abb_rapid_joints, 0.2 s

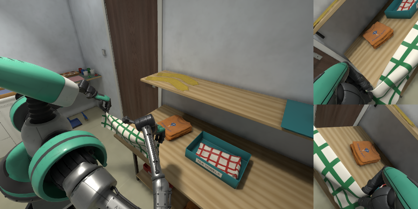R joints 27 72 -10 143 69 -81 35, 374 -206 258, -3 -1 -100, 94 35 -3, 0, tips 15 37 126, 22 49 125, 5 53 127, -13 47 122, -28 49 109. L joints 69 94 -57 142 79 -62 33, 373 240 255, -3 1 -100, -94 34 3, 0, tips 17 -39 123, 22 -52 126, 4 -47 126, -13 -47 122, -28 -49 110. Torso joints 279. Base. Camera 7 -577 786, 63 59 -51, 68 -74 -1
T_ROB_R: MoveAbsJ [26.5,72.4,-10.3,142.8,68.7,-81.4,34.9], vmax, fine, tool0;
T_ROB_R: g_MoveTo 0.0;
T_ROB_R: Set_thumb [15.3,37.2,125.7];
T_ROB_R: Set_index [22.3,49.3,125.4];
T_ROB_R: Set_middle [5.4,52.7,126.9];
T_ROB_R: Set_ring [-12.6,47.3,121.8];
T_ROB_R: Set_little [-27.6,48.8,109.2];
T_ROB_L: MoveAbsJ [69.0,94.0,-56.6,141.9,78.7,-62.5,32.8], vmax, fine, tool0;
T_ROB_L: g_MoveTo 0.0;
T_ROB_L: Set_thumb [17.0,-39.2,123.0];
T_ROB_L: Set_index [22.2,-51.8,126.1];
T_ROB_L: Set_middle [3.8,-47.3,126.2];
T_ROB_L: Set_ring [-12.6,-46.9,121.8];
T_ROB_L: Set_little [-27.9,-48.8,109.6];
Set_torso [278.9];
Set_base [0.0,0.0,0.0];

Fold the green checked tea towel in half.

T_ROB_R: MoveAbsJ [18.2,73.2,-12.7,142.3,61.6,-75.3,34.8], vmax, fine, tool0;
T_ROB_R: Set_thumb [18.0,70.8,110.7];
T_ROB_R: Set_index [18.6,31.6,117.3];
T_ROB_R: Set_middle [4.4,42.5,121.5];
T_ROB_R: Set_ring [-12.6,47.2,121.8];
T_ROB_R: Set_little [-27.5,48.8,109.2];
T_ROB_L: MoveAbsJ [63.4,93.0,-61.2,141.1,70.8,-58.0,34.5], vmax, fine, tool0;
T_ROB_L: Set_thumb [18.8,-63.1,112.1];
T_ROB_L: Set_index [18.8,-31.0,116.7];
T_ROB_L: Set_middle [5.1,-38.2,121.0];
T_ROB_L: Set_ring [-12.5,-47.4,121.8];
